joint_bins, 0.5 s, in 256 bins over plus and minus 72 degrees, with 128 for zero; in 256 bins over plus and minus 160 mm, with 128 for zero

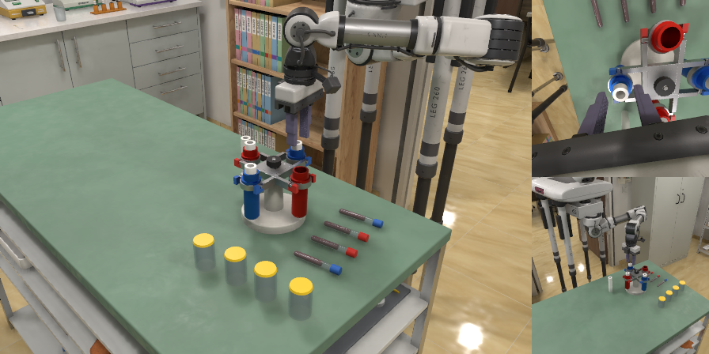R joints -69 102 77 129 73 92 28, 597 15 169, 0 0 -100, 100 0 0, 38. Torso joints 688. Base. Camera 1400 506 608, -71 -50 -50, -58 81 0

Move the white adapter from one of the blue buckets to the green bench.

128 127 131 129 131 126 127 40 128 128 128 128
